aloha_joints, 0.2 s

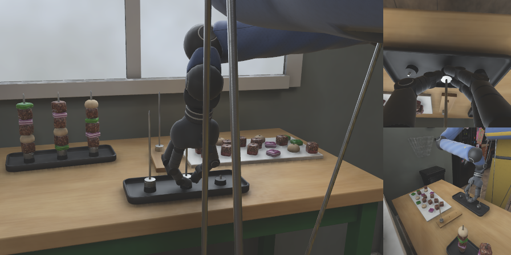R joints 50 25 -88 106 -78 -60 78, 614 -14 39, 37 -2 -93, 10 99 2, 9, tips 0 -21 175, 15 2 174, -15 19 179. Torso joints 945. Camera -246 346 414, 89 -38 -26, -39 -92 2
[0.875, 0.444, -1.528, 1.842, -1.358, -1.046, 1.369, 0.06, 0.000, -0.021, 0.175, 0.015, 0.002, 0.174, -0.015, 0.019, 0.179, 0.945]

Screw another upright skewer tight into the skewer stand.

[0.878, 0.422, -1.525, 1.822, -1.422, -1.058, 1.462, 0.00, 0.000, -0.001, 0.167, 0.015, -0.006, 0.170, -0.015, -0.008, 0.167, 0.945]
